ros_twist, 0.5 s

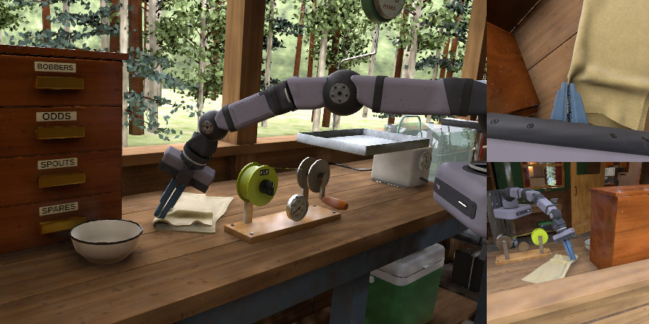R 743 -252 30, 48 -19 -86, -88 -13 -46, 4. Camera 484 834 398, 5 -98 -20, -100 -7 6

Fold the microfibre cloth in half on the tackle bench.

twist: {linear: {x: 0.048, y: 0.057, z: -0.006}, angular: {x: -0.03, y: -0.14, z: -0.08}}
gripper: {position: 0.004}
